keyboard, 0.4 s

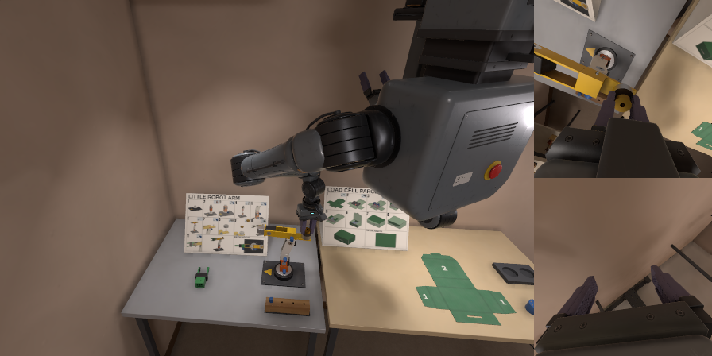R 422 176 1127, -27 -73 63, -92 0 -40, 94. L 172 742 860, -3 100 1, 98 3 19, 29. Base. Camera 1017, 0 50 87, 100 -1 0

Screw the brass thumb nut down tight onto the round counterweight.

L> a1 k2 e49 x8
